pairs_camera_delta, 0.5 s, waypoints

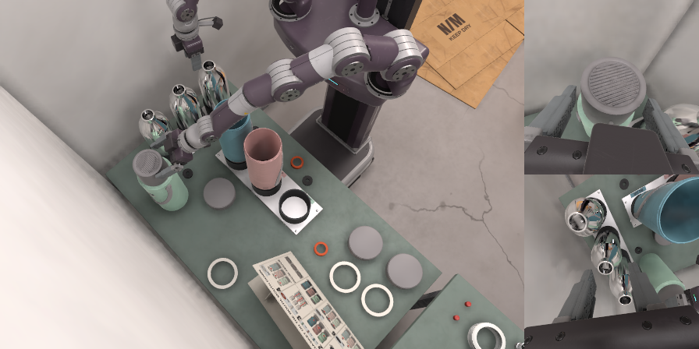R -209 -349 1308, -2 37 93, 46 83 -32, 46. L -322 -44 1343, -77 39 51, -24 -91 34, 94. Base. Camera 1574, -4 -35 -94

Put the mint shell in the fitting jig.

L: position x=-22 y=+5 z=-1 rotation rx=+0.0 ry=-0.1 rz=+0.0 | base forward=+0 left=+0 turn_left=+0.0
